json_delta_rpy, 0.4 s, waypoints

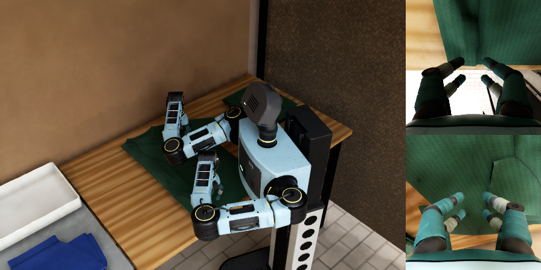R 243 -527 96, -4 -3 -100, 99 -14 -4, 29, tips 18 -23 131, 19 23 131, -19 23 131, -19 -23 131. L 240 -102 92, -3 -1 -100, -94 -35 3, 30, tips 19 23 131, 19 -23 131, -19 -23 131, -19 23 131. Base. Camera 568 989 1364, -21 -74 -64, -95 31 -4

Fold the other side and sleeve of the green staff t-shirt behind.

{"right": {"position": {"x": 1.0, "y": -8.3, "z": 32.1}, "rotation": {"roll": -1.1, "pitch": -1.9, "yaw": 0.6}, "grip": 0.27, "thumb": {"thumb_x": 0.0, "thumb_y": -0.2, "thumb_z": 0.1}, "index": {"index_x": 0.0, "index_y": 0.1, "index_z": 0.1}, "middle": {"middle_x": 0.0, "middle_y": 0.5, "middle_z": 0.1}, "ring": {"ring_x": 0.0, "ring_y": -0.4, "ring_z": 0.1}}, "left": {"position": {"x": 0.6, "y": 1.2, "z": 13.8}, "rotation": {"roll": 0.7, "pitch": -1.4, "yaw": 0.0}, "thumb": {"thumb_x": 0.0, "thumb_y": -0.2, "thumb_z": -0.6}, "index": {"index_x": 0.0, "index_y": -0.2, "index_z": 0.1}, "middle": {"middle_x": 0.0, "middle_y": -0.3, "middle_z": 0.1}, "ring": {"ring_x": 0.0, "ring_y": 0.5, "ring_z": 0.1}}}
